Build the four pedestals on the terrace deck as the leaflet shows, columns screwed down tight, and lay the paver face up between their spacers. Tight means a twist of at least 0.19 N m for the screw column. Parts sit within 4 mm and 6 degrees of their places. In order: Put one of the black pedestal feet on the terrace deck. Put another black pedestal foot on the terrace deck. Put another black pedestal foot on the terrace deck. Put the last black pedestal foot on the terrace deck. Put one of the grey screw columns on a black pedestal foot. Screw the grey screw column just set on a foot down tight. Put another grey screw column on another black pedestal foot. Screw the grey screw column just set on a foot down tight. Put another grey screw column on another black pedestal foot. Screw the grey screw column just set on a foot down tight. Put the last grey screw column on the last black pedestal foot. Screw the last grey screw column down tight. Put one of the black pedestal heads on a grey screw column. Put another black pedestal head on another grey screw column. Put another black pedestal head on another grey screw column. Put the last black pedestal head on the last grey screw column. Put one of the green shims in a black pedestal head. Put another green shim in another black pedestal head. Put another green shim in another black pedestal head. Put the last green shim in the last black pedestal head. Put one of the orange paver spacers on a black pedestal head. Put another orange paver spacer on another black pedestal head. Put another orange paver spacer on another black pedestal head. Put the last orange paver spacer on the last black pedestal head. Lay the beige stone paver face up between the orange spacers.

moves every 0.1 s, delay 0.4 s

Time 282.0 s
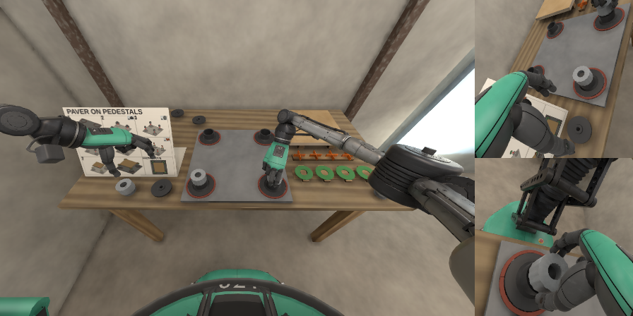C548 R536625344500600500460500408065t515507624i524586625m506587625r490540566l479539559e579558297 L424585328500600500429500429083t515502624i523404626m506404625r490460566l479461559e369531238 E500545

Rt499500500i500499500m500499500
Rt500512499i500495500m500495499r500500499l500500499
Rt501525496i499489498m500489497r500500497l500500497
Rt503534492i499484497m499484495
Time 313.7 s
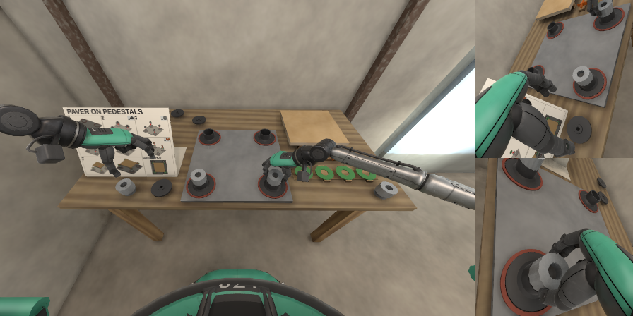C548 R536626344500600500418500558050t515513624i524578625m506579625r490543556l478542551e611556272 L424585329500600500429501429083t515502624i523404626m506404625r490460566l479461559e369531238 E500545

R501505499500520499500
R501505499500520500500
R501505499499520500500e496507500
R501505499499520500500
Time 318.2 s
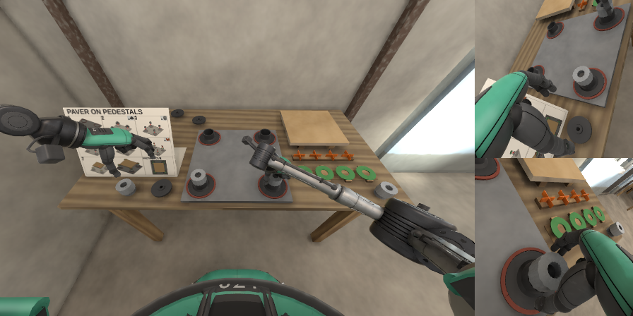C548 R536626344500600500585500552077t514500624i524593625m507592625r490540562l479539557e583579280 L424585329500600500429500429083t515502624i523404626m506404625r490460566l479461559e369531238 E500545

R501500500500481500500r500501501
R501500500500476500500r500500501
R500500499500472500500
R500499499500471501500e526485491
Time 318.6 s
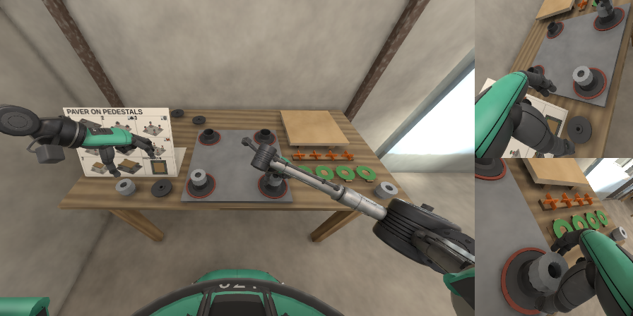C548 R536626344500600500581500559076t515501624i524593625m507592625r490540565l478539559e584579279 L424585329500600500429500429083t515502624i523404626m506404625r490460566l479461559e369531238 E500545

R500500500500471501500
R500500500500471501500
R500499500500472500500
R500499500501472500500
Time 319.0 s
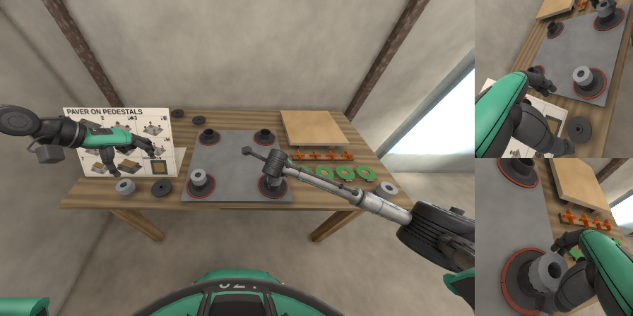C548 R536626344501600500554500584076t515501624i524593625m507592625r490540566l478539560e593576276 L424585329500600500429501429083t515502624i523404626m506404625r490460566l479461559e369531238 E500545

R500500500501472501500
R501500500500474501500
R501499500500478501500e512484496
R500499500500484501500
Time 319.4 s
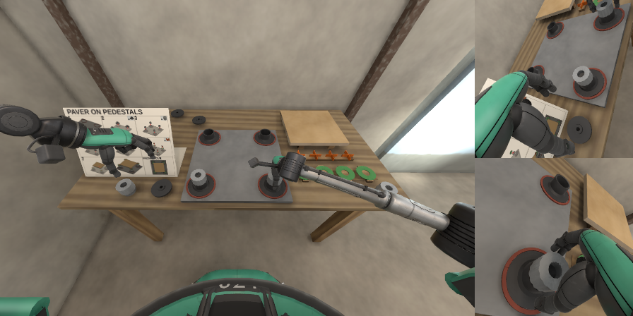C548 R536626344501600500515500599076t515501624i524593625m507592625r490540566l478539560e602570272 L424585329500600500429500429083t515502624i523404626m506404625r490460566l479461559e369531238 E500545

R500499500500489501500
hold
hold
R500499501500500500500
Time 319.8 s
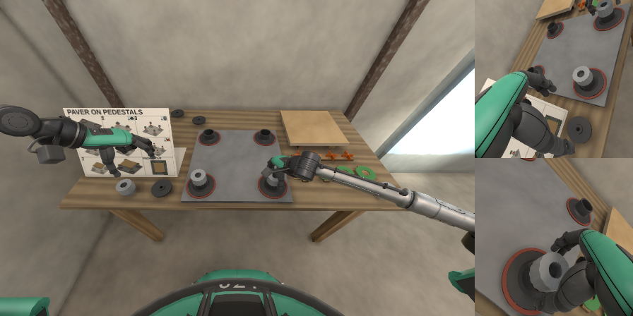C548 R536627344500600500479500598076t515501624i524593625m507592625r490540566l478539560e608564269 L424586329500600500429501429083t515502624i523404626m506404625r490460566l479461559e369531238 E500545

hold
R500499500
Rt500503500i500497500m499497500
Rt500506500i500495500m499495500
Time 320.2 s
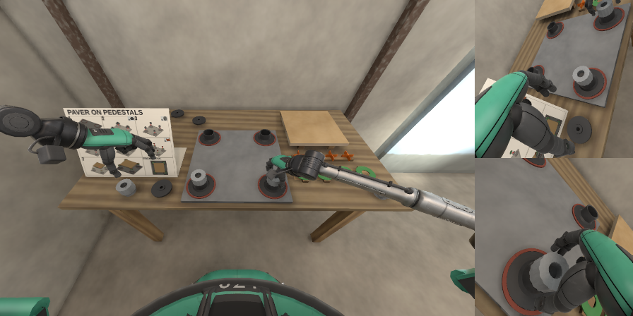C548 R536627344500600500472500596076t515501624i524593625m507592625r490540566l478539560e610562269 L424586329500600500429500429083t515502624i523404626m506404625r490460566l479461559e369531238 E500545

Ri500495500m500495500
Rt500505500i500495500m500495500
Rt500505500i500495500m500495500
Rt500505500i500495500m500495500
Rt500505500i500495500m500495500
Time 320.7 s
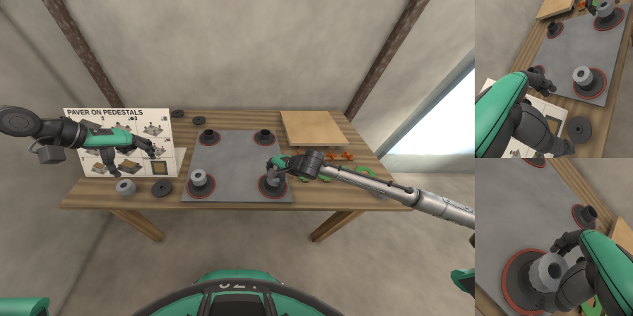C548 R536626344500600500472500596069t515505624i523589625m506589625r490540566l478539560e610562269 L424586329500600500429500429083t515502624i523404626m506404625r490460566l479461559e369531238 E500545

Rt500504500i500495500m500495500
Rt500504500i500495500m500499500
Rt501506500i500498500m500497499l501500499
Rt501518498i499492499m500492498r500501498l501500498
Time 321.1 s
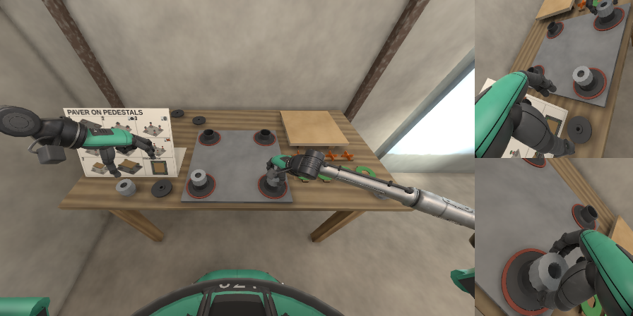C548 R536626344500600500472500596057t515511624i523583625m506583625r490540566l478539560e610562269 L424586329500600500429500429083t515502624i523404626m506404625r490460566l479461559e369531238 E500545

Rt502530494i499486498m500486496r500500497l501500497
Rt502533492i499484498m500484496r500500497
Rt503534492i499482498m500482496r500500497l500500497
Ri498482497r500500497
Rr500500497l500500498
Rt503534491r500500497l501501498
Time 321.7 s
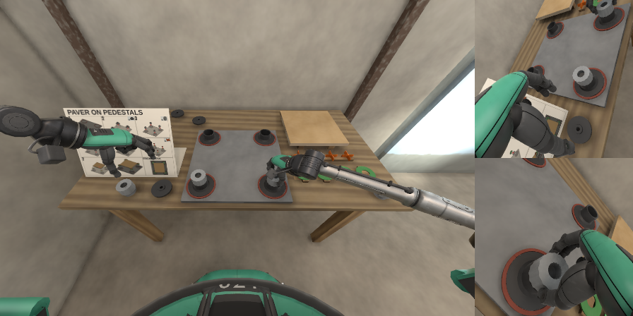C548 R536626344500600500472500596051t515514624i523580625m506580625r490540564l479539558e609562269 L424586329500600500429500429083t515502624i523404626m506404625r490460566l479461559e369531238 E500545

hold
R500502500500502500500r500501497l500501498
R500505500500506500500
R501506500500510500500
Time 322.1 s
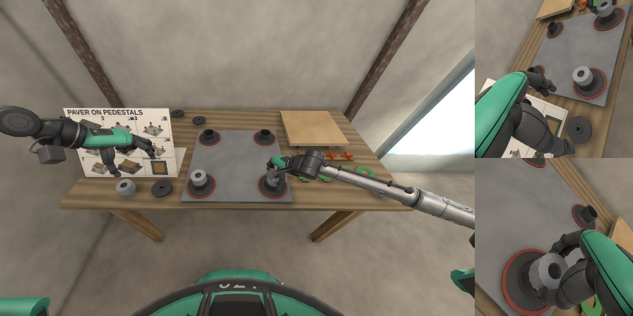C548 R536626344500600500472500596050t515514625i524579625m507580625r490540560l479539555e610562269 L424586329500600500429500429083t515502624i523404626m506404625r490460566l479461559e369531238 E500545

R501508500500513500500i499484497r499501499l500501499
R501508499499517500500
R501508499499519499500
R502508499499520499500t510534492r500501499l500501499
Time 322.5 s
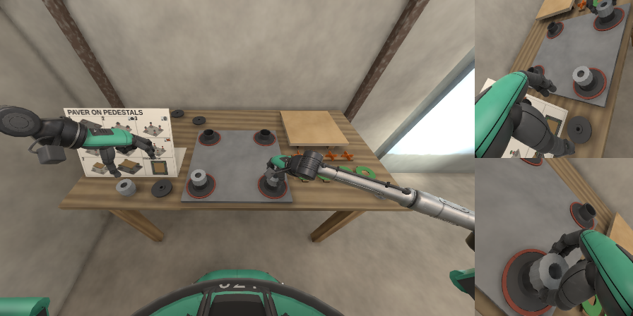C548 R536627344500600501477499597050t513514624i524578625m507580625r490541557l479541552e609563269 L424586329500600500429501429083t515502624i523404626m506404625r490460566l479461559e369531238 E500545

R502508499499520500500
R501508498499520500500t512534492i497485498r500502499
R501508498499520500500
R501508498499521500500t513535491m498482495e485511508
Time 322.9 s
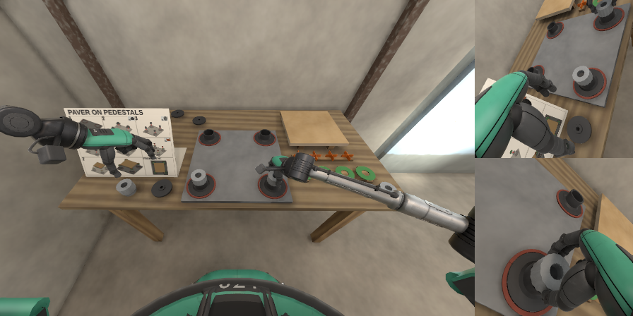C548 R536627345500600501501499600049t509514624i525577625m508580625r490542557l478542552e606566270 L424586329500600500429501429083t515502624i523404626m506404625r490460566l479461559e369531238 E500545

R501508499499521499500
R501508499498520499500
R501508499498520500500
R501508498499521500500
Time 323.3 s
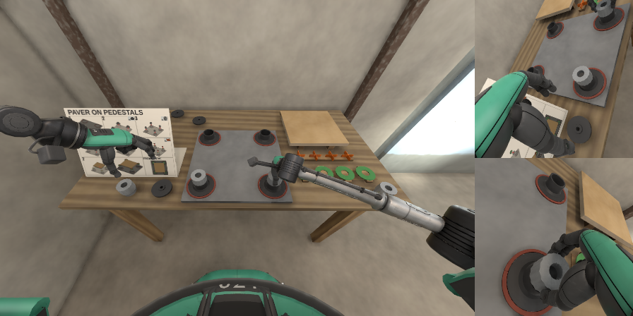C548 R536627345499600501529499596050t512514624i525578625m507580625r490543556l478542551e601571272 L424586329500600500429501429083t515502624i523404626m506404625r490460566l479461559e369531238 E500545

R501508498499521499500
R501508498499520499500
R501508498499520500500t506534491i497483497m499484496
R500508498499519500500
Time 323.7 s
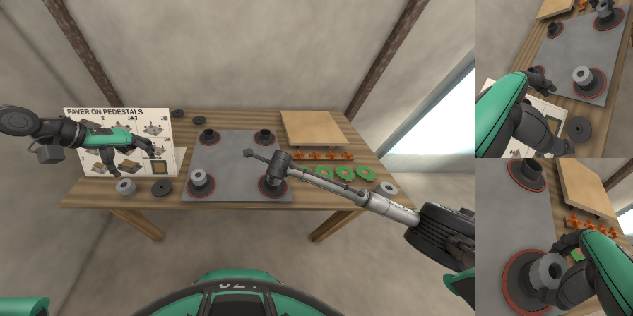C548 R536627345499600501554500584050t516514624i524579625m506579625r490543556l478542551e595575275 L424585329500600500429501429083t515502624i523404626m506404625r490460566l479461559e369531238 E500545

R500508499498516499500e485505506
R500508499498512499500
R500508498499509500500
R501508498499506500500
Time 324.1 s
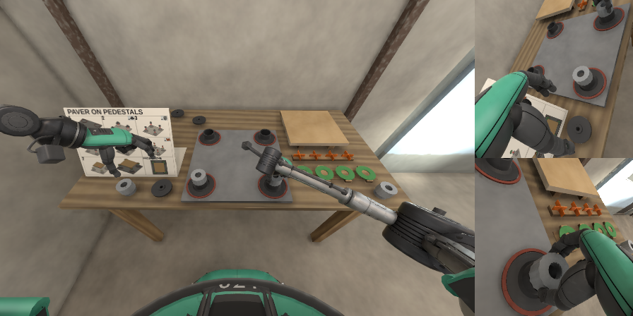C548 R536627345499600501576500565050t515514624i524579625m506579625r490543556l478542551e588578277 L424585329500600500429501429083t515502624i523404626m506404625r490460566l479461559e369531238 E500545

hold
hold
R500506498t507526495i499487498m500487498
R501504498t502509499i499496499m500495499
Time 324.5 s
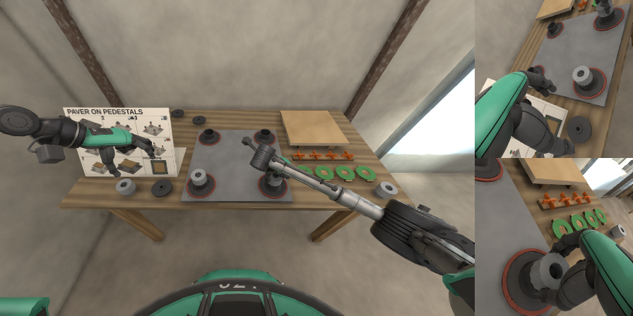C548 R536627345500600501585499553050t514515624i523579625m506580625r490543556l478542551e583580279 L424585329500600500429501429083t515502624i523404626m506404625r490460566l479461559e369531238 E500545

R501502498t500499500i500501500m499500500
R500501499t500499500m500501500
Rt500499500i500501500m500502500
Rt500498500i500502500m500502500
Rt500494500i499505500m500505500r500499501l500499501
Rt501489500i499512500m500510500r500499502l501498504
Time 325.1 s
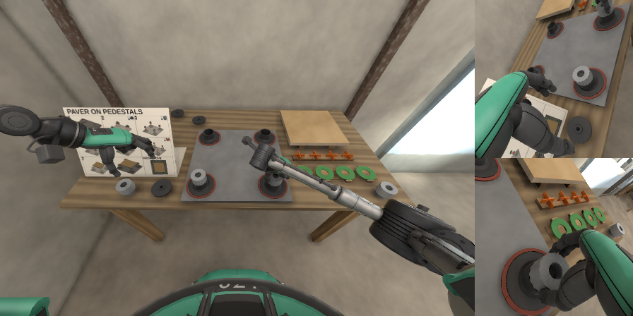C548 R536626344500600501585499553052t514513624i524580625m506581625r490543556l478542551e583580279 L424585328500600500429500429083t515502624i523404626m506404625r490460566l479461559e369531238 E500545

Rt501486500i500515500m500515500r500498506l500499503
Rt501490500i500510500m500510500r500499504l501498505
Ri500503500m500504500r500498506l500500503
Rr500499505l500500503
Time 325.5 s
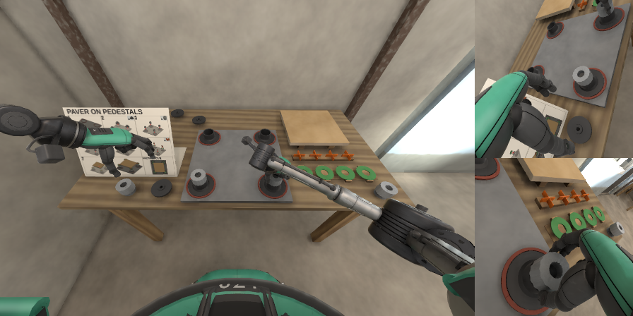C548 R536627344500600500585500552058t514510624i524583625m506584625r490543556l478542551e582580279 L424585329500600500429500429083t515502624i523404626m506404625r490460566l479461559e369531238 E500545

R500499500500499500500t500504500i500497500m500497500r500499504l500499503
R500500500500496500500t500505501i500499500m500498500
R501500499500493500500t501516501i500493501m500493500r500500499l501499500
R501500499500491500500t500501500i501500500m500499500r500500501l501500501
